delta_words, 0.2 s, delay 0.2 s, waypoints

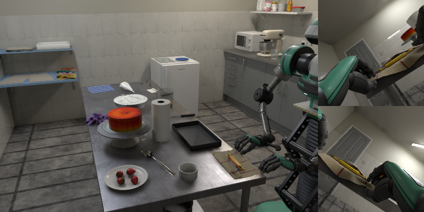R 432 748 1339, -78 50 -38, -44 -87 -22, 17, tips 15 28 124, 21 60 125, 4 61 125, -13 60 122, -28 63 109. L 489 747 1155, -85 50 -15, 49 87 9, 10, tips 15 -33 125, 21 -57 126, 4 -59 125, -12 -59 122, -28 -63 110. Base. Camera 1594, 0 34 94, 100 1 0

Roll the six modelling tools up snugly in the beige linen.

R up 1 near 1 tipaway 0 close 13t500507500i500492500m500494500r500492500l500490500 L right 0 tipaway 0 close 10t500491500i500510499m500508500r500508500l500510500 B500500500
